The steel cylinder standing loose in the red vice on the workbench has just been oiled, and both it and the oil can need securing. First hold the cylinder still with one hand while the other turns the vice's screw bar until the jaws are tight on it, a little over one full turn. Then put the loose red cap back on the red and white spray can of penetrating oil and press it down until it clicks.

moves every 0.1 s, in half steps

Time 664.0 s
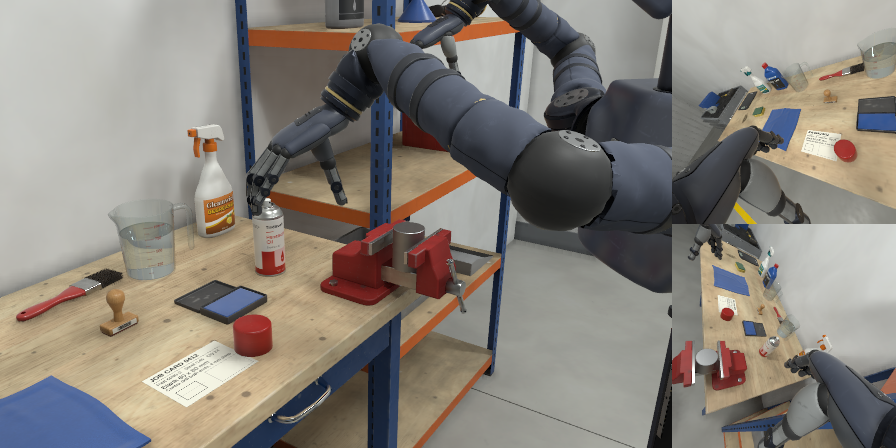C521 R546546566500600500401500483096t515488623i521606624m504606625r487607622l472604602e630536606 L485569452500600500599500517096t515512623i521394624m504394625r487393622l472396602e552545391

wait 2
Ri501500500r500489501l500498501
Ri502500500m501500500r500458494l502476507
Ri502500500m502500500r502437467l506446496
Rr503449447l507439468
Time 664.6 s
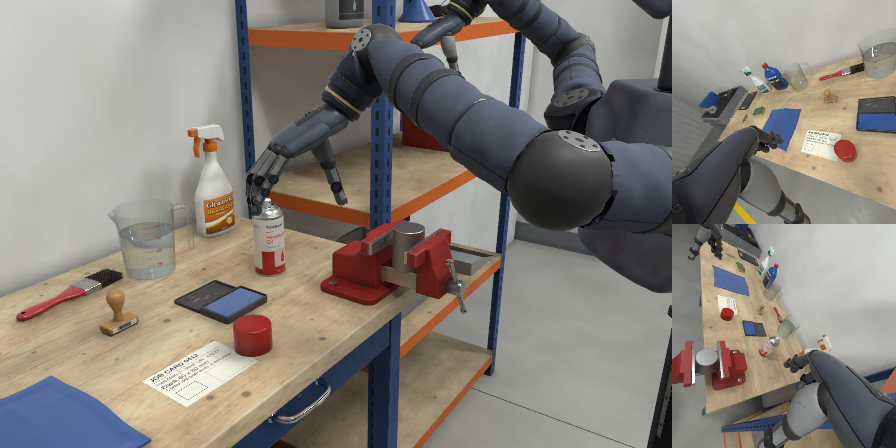C521 R546546566500600500401500483096t515488623i523605624m505606625r488563613l474577609e630536606 L485569452500600500599500517096t515512623i521394624m504394625r487393622l472396602e551545391

Rr502477457l505461455
Rl501489465
Rr500500496l500500486
Rr500500498l501500497 Li500497499m500496500r500501500l500501500
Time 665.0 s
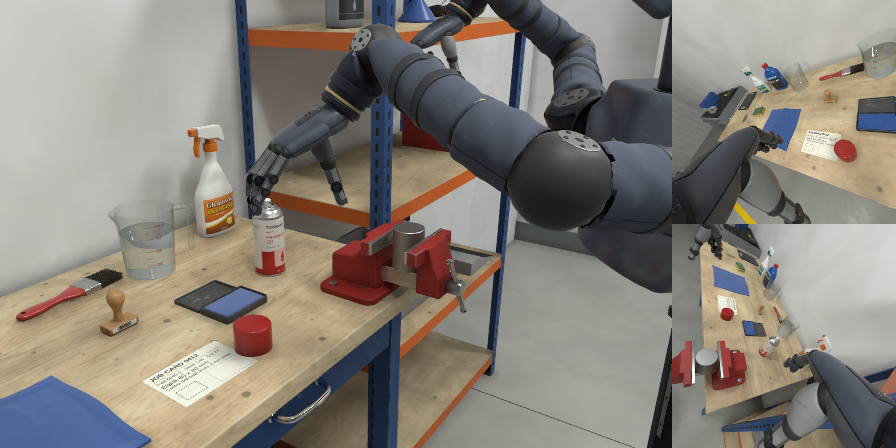C521 R546546566500600500401500483096t515488623i523606624m506606625r490540571l478538563e630536606 L485569452500600500599500517096t515512623i521394624m504394625r487393622l472396602e551545391

Rr500500498l501500498 Li502490496m500483495r500511501l500511506
Rr500500498 Li502492497m500481494r499519503l498515507
Rr500500498l500500498 Li502493497m500482493r497519502l496517506
Rr500500498 Li501493496m500484492r497519500l497517505
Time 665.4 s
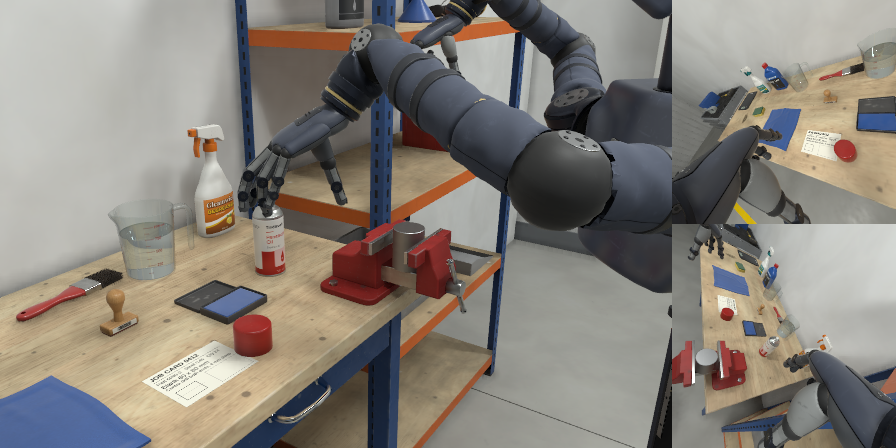C521 R546546566500600500401500483096t515488623i523606624m506606625r490539568l479538561e630536606 L485569452500600500599500517096t515512623i523386621m504374620r486410624l470411610e551545391

Rl500500499 Li501493496m500488494r499519499l499517503
Rl500501499 Li501493496m500491495r501518497l501517502
Rr500501499 Li501493496m500494497r502517496l503516500
Li501493495m500494497r502517495l505516499
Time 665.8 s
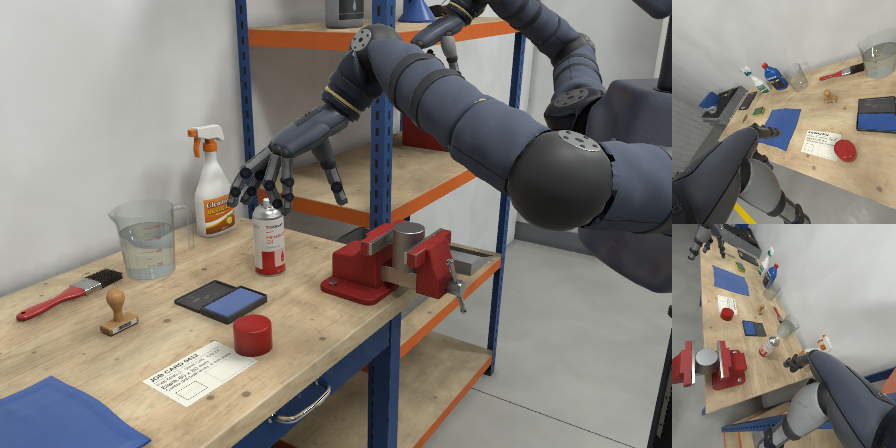C521 R546546566500600500401500483096t515488623i523606624m506606625r490540567l479539560e630536606 L485569452500600500599500517096t515512623i524378617m504361613r486433621l470435613e551545391

Li501493495m500495497r502516493l506515497
Li501493495m500495497r502515492l505513497
Lr502514491l503508497
Li500493495r502513490l503506497
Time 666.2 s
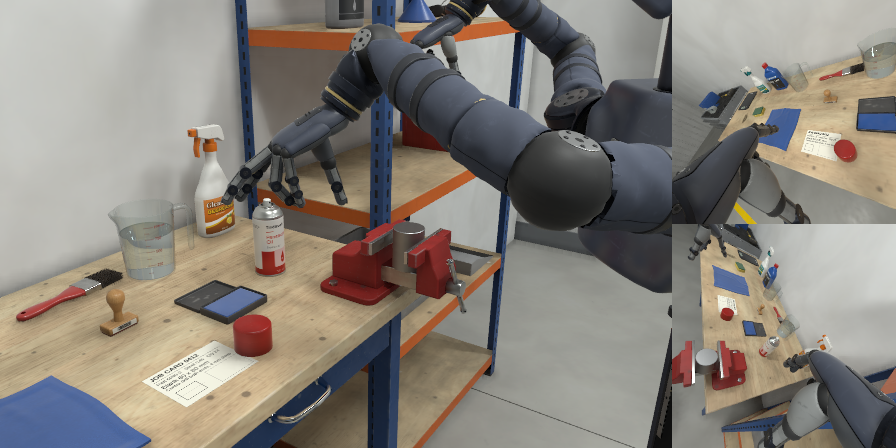C521 R546546566500600500401500483096t515488623i523606624m506606625r490540566l479539560e630536606 L485569452500600500599500517096t515512623i525373613m504355609r488451613l476451610e551545391

Rt500501500i501498501m500499500 Li500494495r502512489
R499502496t500505501i500492501m500495500 L504504499502500501500i500494494r502511489l502504497
R499506491500498500500i500493501 L510510501504502501500i501494494r501510488l502504497
R498510487500496500500t500507501i500495500m500495500 L518518502505502504500r501509487l502504497
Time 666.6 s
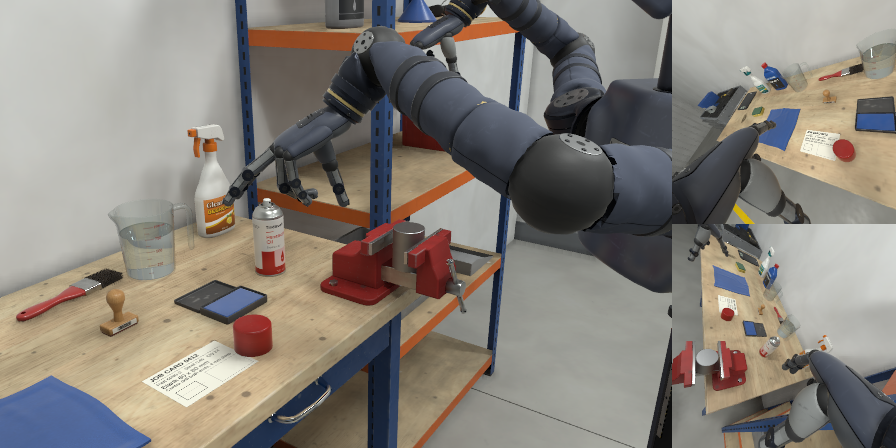C521 R545546566500600500401500483096t515491624i523600626m506603625r490540566l479539560e630536606 L486570452500600501599500517096t515512623i525365606m504354609r490466600l478457606e552546389

R496514480500494500500m500495500 L525522501507502504500r501506489l502504497
R495518475500492500500t500509502i500496501r500500499l500500499 L530528505509504505500r501503491l502503497
R494520473500492500500t500501500i500499500 L532532506511504505500r500501493l502503497
R492522470500490500500i500501500 L536536507511506505500r500500494l502502497
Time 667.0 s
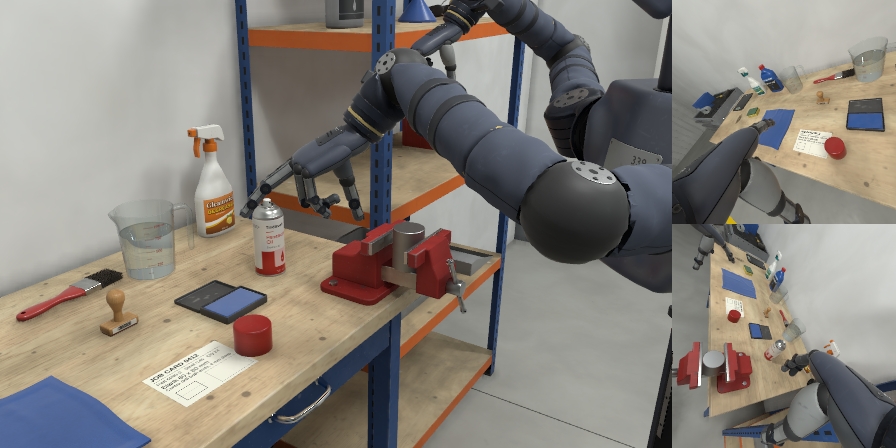C521 R544550561500600500403500477082t515499625i523595626m506598625r490540566l478539559e627537607 L492576453496600508599503514096t515512623i526362603m504354609r492474584l480462602e554551383

R491526468500490500500l501500500 L541540509513506506500r500499495l502502496
R490528465500490500500i500501500r500500501 L545544510515506507500r500498495l502502496
R490528463500488500500 L550546509517506507500r500498495l502502496
R489528461500486500500 L553548510517506507500r500498495l502503495e525542462
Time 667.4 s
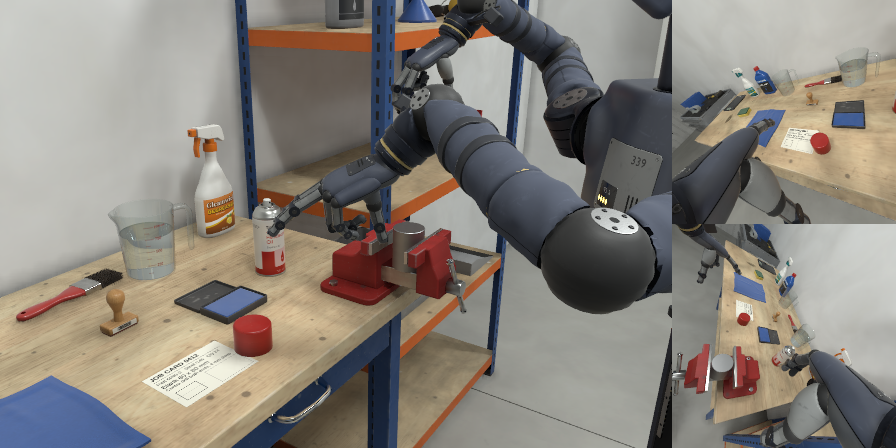C521 R542556553500600500405500470086t515497624i524597626m506597625r490540566l479539559e622538608 L501585456491598518599507510096t515512623i526362603m504354609r492472577l481465597e557560375

R489532461500486500500 L557550513517508507500r500498495l502503495
R489534461499486502500 L557552518518508510500r499498495l502502495
R491534462499486502500 L559552518520508510500r499497496l502502495
R491534462500486500500 L561552519520508510500r499497496l502502495
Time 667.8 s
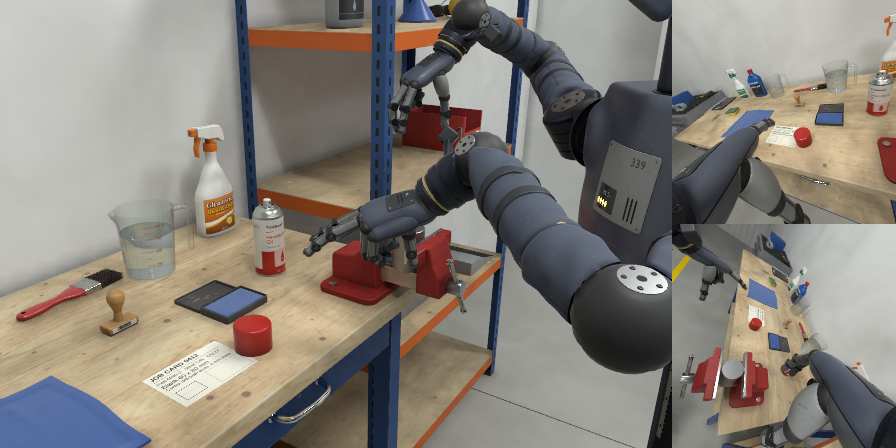C521 R540563545500600500409500460086t515497624i524597626m506597625r490540566l479539559e615541609 L514596460485594532599513506096t515512623i526362603m504354609r491470570l482468591e563571368

R491534462498484499500 L561552519518508510500l502502495
R489536463498484499500 L562552522520508510500l502501495e538556478
R490536463500484500500 L564552524520508510500l501501495
R492536466500484500500 L568552525520510510500l501501495
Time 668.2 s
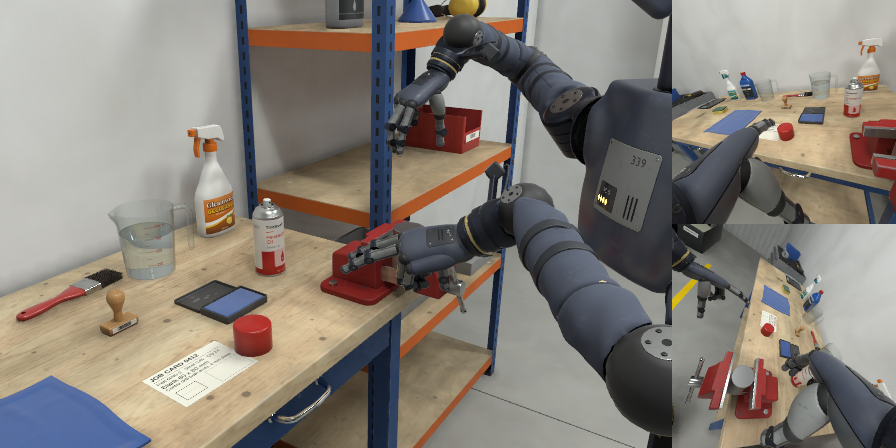C521 R537570538500600500413500450086t515497624i524597626m506597625r490540566l479539559e606544610 L525605464481588544598520503096t515512623i526362603m504354609r491468567l483470587e571584364

R492536466500484500500 L568552525520510508500l501501495
R491536470500484500500 L565548527522508511500l502501495
R490534472499484502500 L563546528522508511500l502500495e554564496
R492532472499486502500 L562544530520508510500l502500495
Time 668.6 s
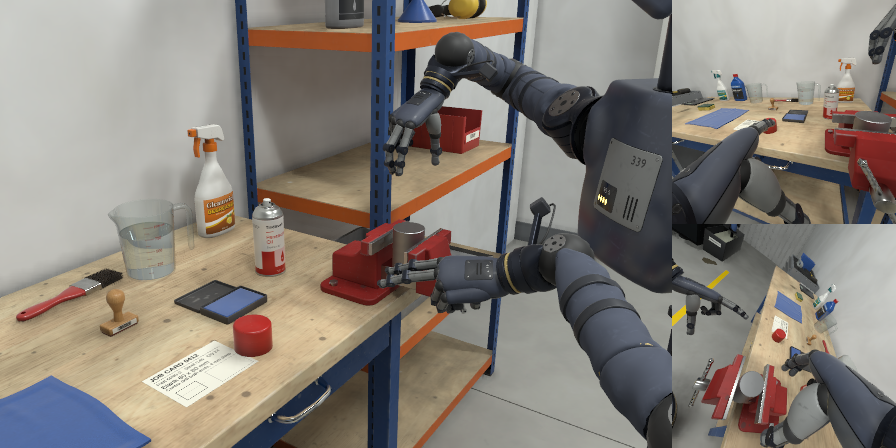C521 R535579530500600500421500439086t515497624i524597626m506597625r490540566l479539559e596551610 L541617471478577560596528500096t515512623i526362603m504354609r491467567l482471580e583599362

R493534475500486500500 L562542530520508510500l501500495
R493532477500486500500 L560540529520508510500l501499495
R494530479500486500500 L558536529518508510500l501499495e563548505
R495528482500486500500 L556532528518508510500l501499495
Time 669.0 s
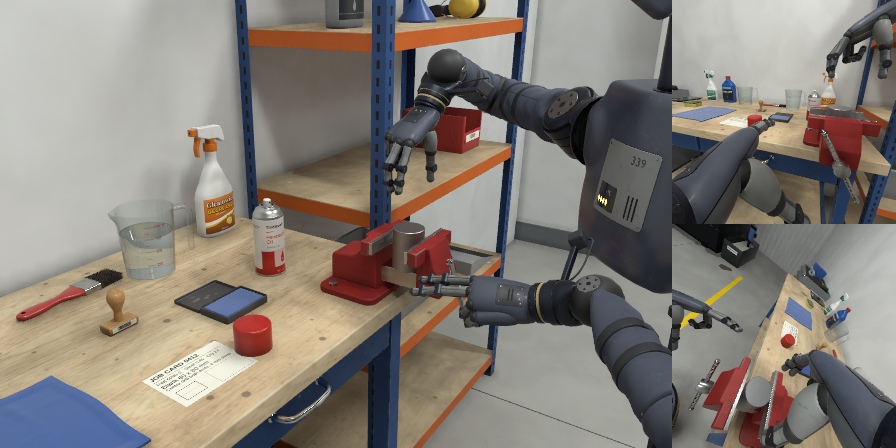C521 R534586525500600500428500431086t515497624i524597626m506597625r490540566l479539559e589559609 L554625478476566571594535499096t515512623i526362603m504354609r491467567l482470574e596611363

R495526482500486500500 L552532529518508510500l501499495
R495524484500488500500 L548532528516506509500l501499495e553536512
R495522488499488502500 L546526527515506507500l501498495
R495522490499490502500 L543522524513506506500l501498496
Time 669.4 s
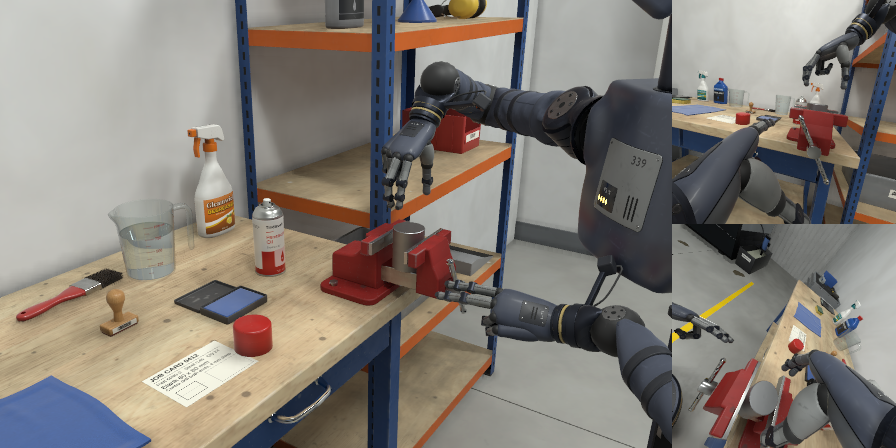C521 R532591522500600500435500424086t515497624i524597626m506597625r490540566l479539559e585564608 L565631484476555580591541499096t515512623i526362603m504354609r491467567l481469569e608619365

R497520491500492500500 L539520523513504506500l501498496
R499516491500492500500 L536518520511504505500l501498496
R497514495500492500500 L530516518509504505500l501498496
R497512495500494500500 L522514515507504504500e516510509
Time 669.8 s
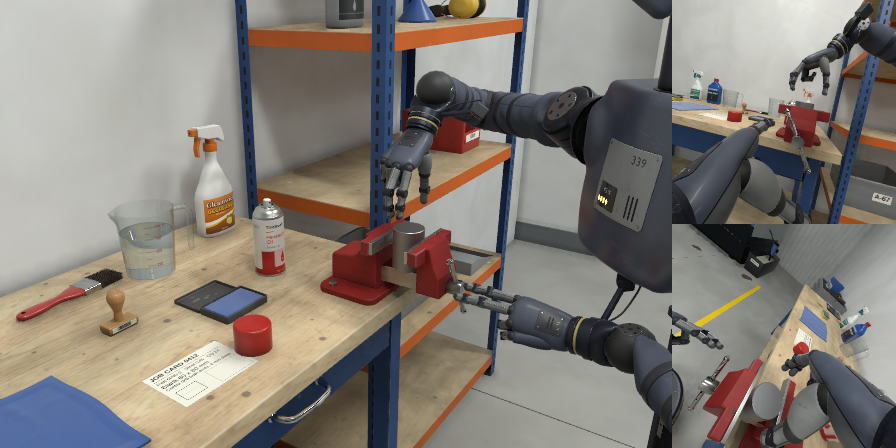C521 R532595520500600500440500420086t515497624i524597626m506597625r490540566l479539559e584567607 L573635488477548585589545500096t515512623i526362603m504354609r491467567l480467564e616624368

R499508496500496500500 L519510512507504504500
R499506497 L512504508
R500502500500498500500 L505502504
R500500500
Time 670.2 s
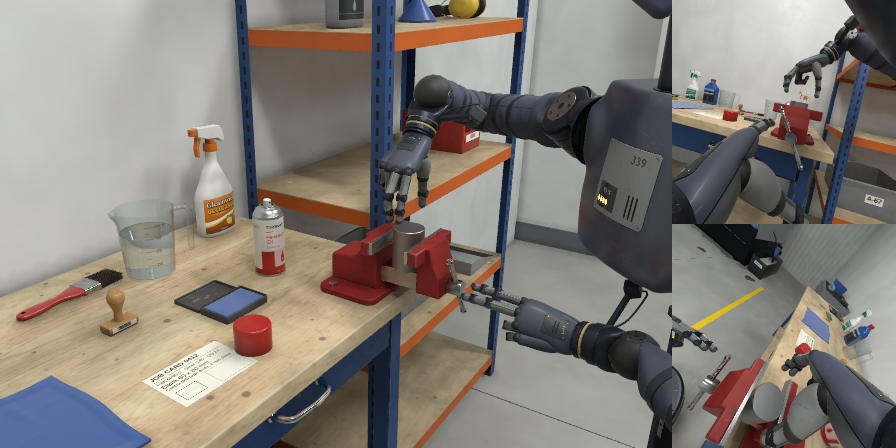C521 R531596520500600500441500419086t515497624i524597626m506597625r490540566l479539559e583568607 L576636490477545587589546499096t515512623i526362603m504354609r491467567l480466563e618625369

hold
hold
hold
R500502500 L497500501500498500500
R500506500 L494498505
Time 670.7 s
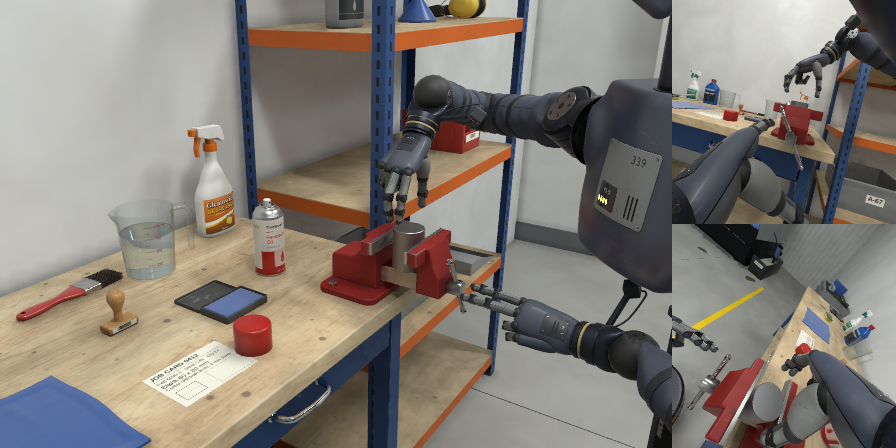C521 R531597520500600500442500419086t515497624i524597626m506597625r490540566l479539559e583568607 L575636490477545586589546500096t515512623i526362603m504354609r491467567l480466563e618625369

R502512501 L491498510499498497500
R502514501 L488498511499496497500
R500518500 L486498512499494497500
R500520500 L485498516499494497500
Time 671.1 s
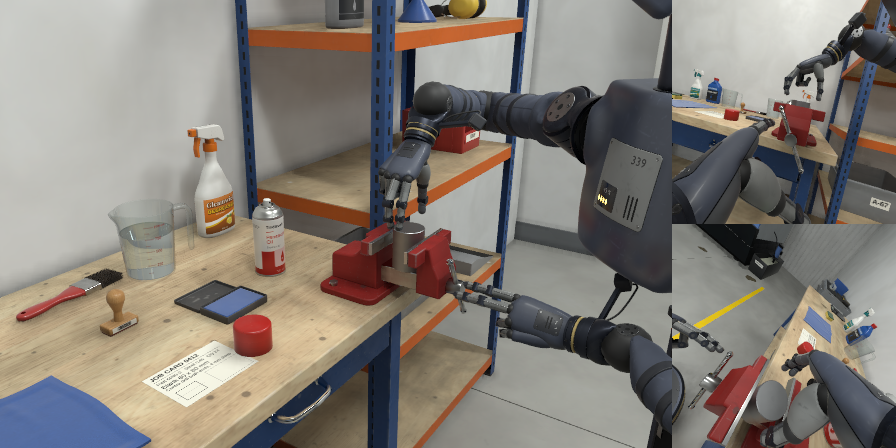C521 R532600520500600500442500419086t515497624i524597626m506597625r490540566l479539559e584567607 L572636493475546585589545502096t515512623i526362603m504354609r491467567l480466563e617627373

R500520500 L484498518497494497500
R502522501 L482496517497494497500
R502522501 L482496517499494497500
R503520499 L483498516499494497500e482510524
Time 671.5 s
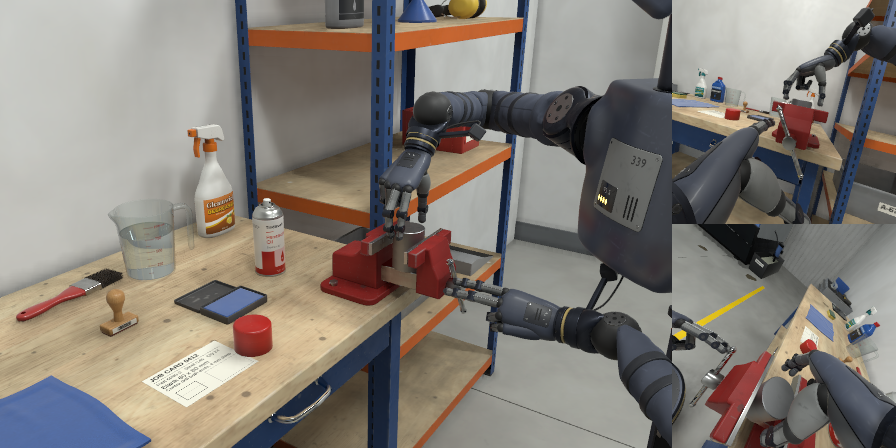C521 R532604520500600500442500419086t515497624i524597626m506597625r490540566l479539559e586567608 L569635496473547584590543505096t515512623i526362603m504354609r491467567l480466563e614630378

R501518498 L485498514
R500516500 L488498513498496499500
R500512500 L489498509498496499500
R500508500 L494498506499496497500
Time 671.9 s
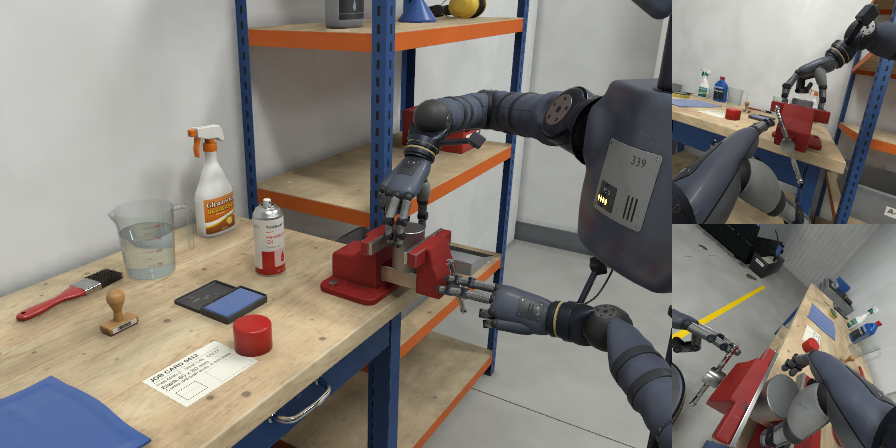C521 R532608520500600500442500419086t515497624i524597626m506597625r490540566l479539559e586567608 L566635499470549582590542508096t515512623i526362603m504354609r491467567l480466563e611631382

hold
L500500500500500500500
hold
hold
Rt500508500i500493500m501492500
